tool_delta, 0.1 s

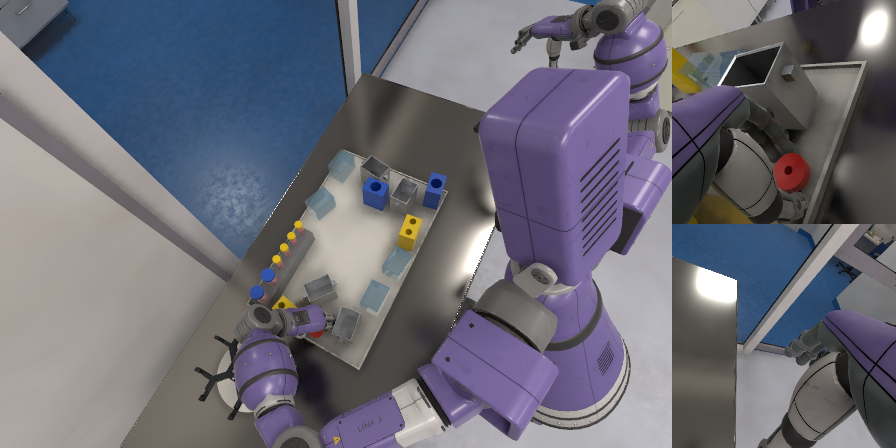R 411 747 748, 0 100 1, -56 0 83, 96, tips 15 -12 123, 21 106 124, 4 106 125, -12 107 122. L -160 1008 153, -1 100 -1, -94 -1 -33, 38, tips 15 -21 124, 24 -73 125, 7 -74 125, -10 -40 66. Base. Camera 1030, -10 91 41, 99 11 0

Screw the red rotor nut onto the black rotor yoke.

R500500500t500500500m500500500r500500500 L500500501500500500503t500501501i500500501r500500501 B500500500
